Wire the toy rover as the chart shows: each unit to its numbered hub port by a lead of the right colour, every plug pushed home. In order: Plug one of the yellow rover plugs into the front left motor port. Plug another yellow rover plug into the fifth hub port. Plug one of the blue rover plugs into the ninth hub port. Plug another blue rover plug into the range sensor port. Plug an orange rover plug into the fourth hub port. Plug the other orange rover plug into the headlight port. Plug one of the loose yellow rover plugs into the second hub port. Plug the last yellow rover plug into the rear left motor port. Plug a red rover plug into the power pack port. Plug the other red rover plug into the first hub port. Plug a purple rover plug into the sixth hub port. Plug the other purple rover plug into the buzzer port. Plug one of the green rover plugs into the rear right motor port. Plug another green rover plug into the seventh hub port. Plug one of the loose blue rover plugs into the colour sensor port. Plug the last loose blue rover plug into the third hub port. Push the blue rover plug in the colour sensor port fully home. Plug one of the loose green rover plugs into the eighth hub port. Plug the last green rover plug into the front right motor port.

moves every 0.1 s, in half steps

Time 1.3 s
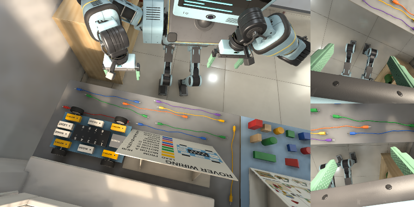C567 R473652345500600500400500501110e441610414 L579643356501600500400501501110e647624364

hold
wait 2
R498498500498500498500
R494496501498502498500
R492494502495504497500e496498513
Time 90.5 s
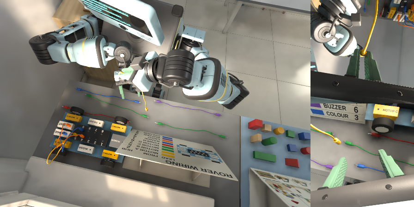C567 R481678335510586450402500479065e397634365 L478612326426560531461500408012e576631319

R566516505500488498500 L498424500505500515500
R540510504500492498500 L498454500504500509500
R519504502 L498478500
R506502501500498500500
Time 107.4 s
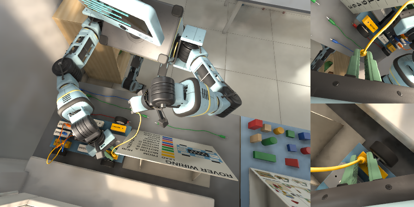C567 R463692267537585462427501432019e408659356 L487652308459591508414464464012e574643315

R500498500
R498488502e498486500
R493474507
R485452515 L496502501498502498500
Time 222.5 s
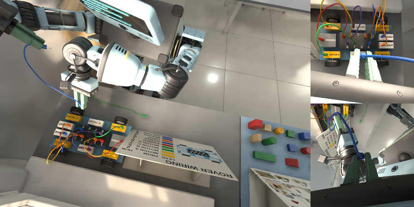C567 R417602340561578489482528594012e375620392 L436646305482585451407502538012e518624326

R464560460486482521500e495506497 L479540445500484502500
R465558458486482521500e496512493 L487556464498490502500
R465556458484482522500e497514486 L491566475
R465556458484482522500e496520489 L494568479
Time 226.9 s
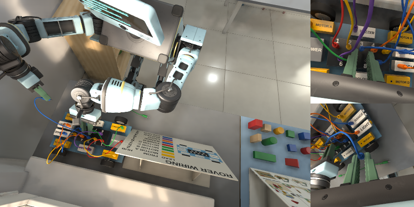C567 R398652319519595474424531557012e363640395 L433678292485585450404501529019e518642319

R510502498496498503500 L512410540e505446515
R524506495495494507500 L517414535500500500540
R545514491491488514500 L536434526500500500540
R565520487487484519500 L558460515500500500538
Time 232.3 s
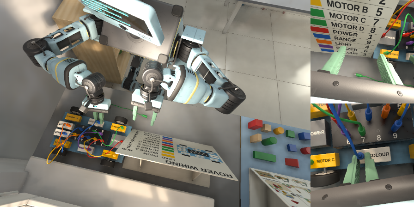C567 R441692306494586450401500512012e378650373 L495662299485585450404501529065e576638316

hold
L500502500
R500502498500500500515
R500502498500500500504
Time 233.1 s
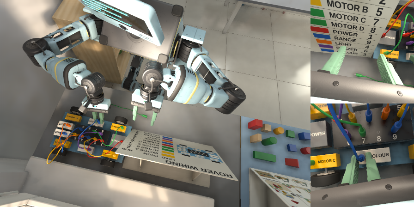C567 R441691306494586450401500512016e378649373 L495662299485585450404501529065e576638316

R500486498
hold
hold
R500500500500500500484
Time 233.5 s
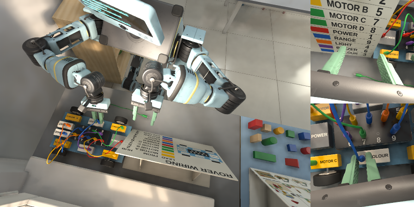C567 R441690306494586450401500512016e379648373 L495662299485585450404501529065e576638316

hold
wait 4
R500506500
R500514500
R500520500
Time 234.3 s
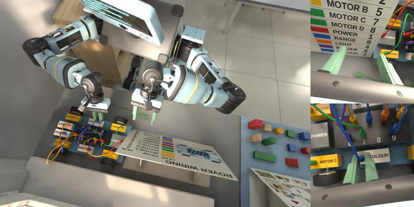C567 R441690306494586449401500512012e379649373 L495662299485585450404501529065e576638316

R500524500
R500524500502500500500
hold
hold
R500510500
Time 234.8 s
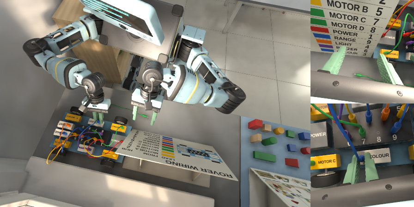C567 R441691306494585449401500512012e378650373 L495662299485585450404501529065e576638316

R500506500504500499515
R500504500502500500507
hold
hold
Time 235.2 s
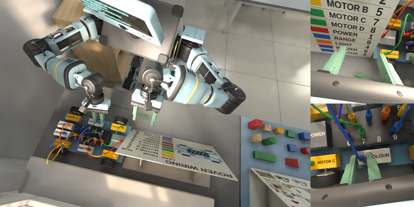C567 R441692306494586449401500512019e378650373 L495662299485585450404501529065e576638316

R500498502 L498500500500500500465
R501490504 L491500506504496501500
R500478510 L480502514511492504500
R502458520 L466504523518488507500
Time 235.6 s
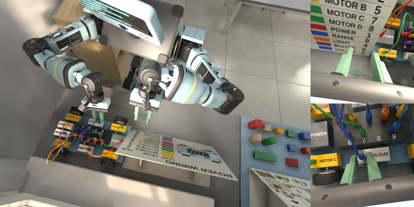C567 R441690307494586449401500512019e378649374 L493662300485587453404498526031e574638316

R502438530e496460513 L455506529524484508500
R505420536e497450515 L450506534528480509500
R505412538e503448516 L450506536528480509500
R503408538 L450504534529480511500
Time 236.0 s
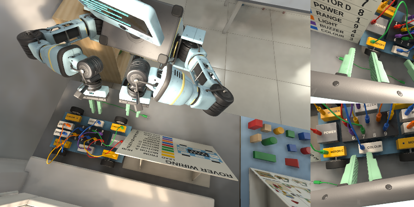C567 R442673314494586449401500512019e378639377 L482663307485594469401488511030e562637314

R499414539502500500540 L450506534529480511500
R478430533500498500540 L450504534528480509500
R452448526500494500538 L448504535528480509500e461504498
R427468521500492500500 L446504535529482511500e465504499
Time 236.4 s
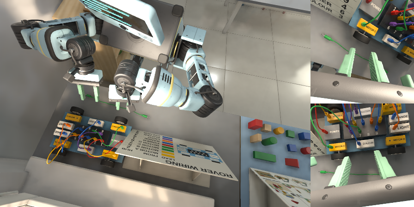C567 R437657322495586449401500510056e374633383 L471664315482597487402480492030e552638313

R409484514500492500500 L448502535527482511500
R400490511500490500500e442524570 L448502535527480511500
R401492513500490500500 L448502535528480509500
R401488515500490500500 L448504535528480509500
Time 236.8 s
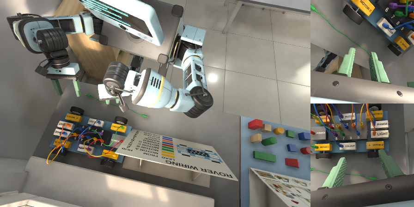C567 R416654325499586449400500503065e362638398 L459665323475597504407477473030e544640312

R401488513500490500500 L447508533529480511500
R400488511500490500500 L449514532529480511500
R404488511500490502500e476516556 L451520532529480511500
R419492512500492502500 L453524532529480511500
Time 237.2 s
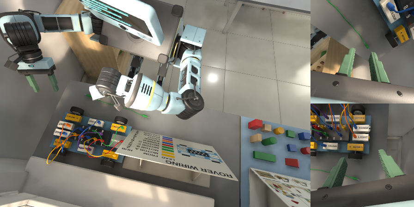C567 R394651327503586449400500494065e355643411 L448668330465592521414478454030e538646312

R438494508498494500500 L455528529527480511500
R464496503 L455528529526482509500
R486498501 L455528529528482509500
L454528527529480511500e492538500
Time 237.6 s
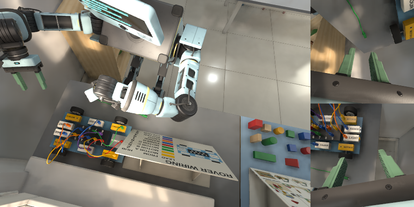C567 R385650328505585448400500492065e353645415 L439673336457584532422483440030e534655311

L452526526529480511500
L452526528529480511500
L454528527527480511500
L458530525524482509500
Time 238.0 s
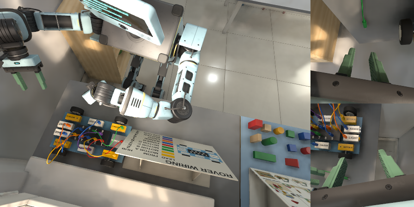C567 R385650328504585448400500492065e353644416 L428679342445572541434492425030e531664312

L462534524522484508500
L469550520515488505500
L476562515509494502500
L483550509e495530505
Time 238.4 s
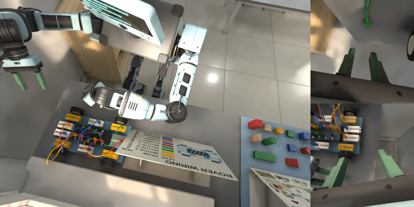C567 R385650328504585448400500492065e353644416 L420690347437563545442500418030e529674314

L491534504e498512500
L498516500
L500504500
hold
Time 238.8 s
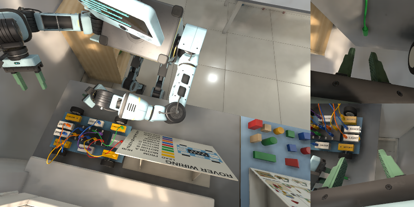C567 R385650328504585448400500492065e353645415 L418695348437563545443501418030e528676314

hold
L498510502
L497522505500502500500
L493538507500506500500
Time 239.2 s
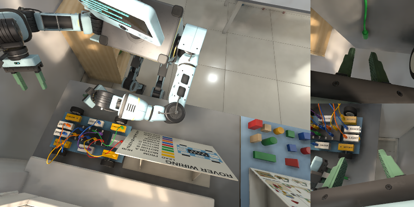C567 R385650328504585448400500492065e353645415 L418697348437563545442501419030e528677314

L489548508500508500500
L491548506
L493538505498502500500
L494526503
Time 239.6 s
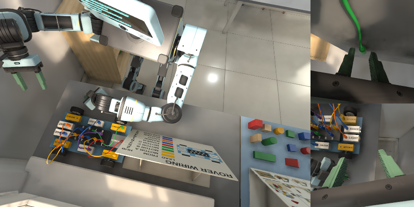C567 R385650328504585448400500492065e353645415 L416708350439563548439500421030e526683316

L496512501
hold
L500502500
L500500500500500500470
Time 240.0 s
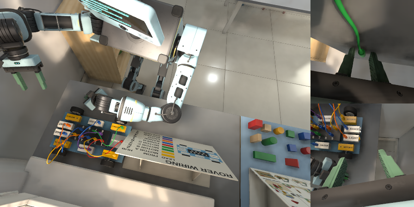C567 R385650328504585448400500492065e353645415 L416709350439563547439500421030e526684316

hold
hold
hold
L500498500
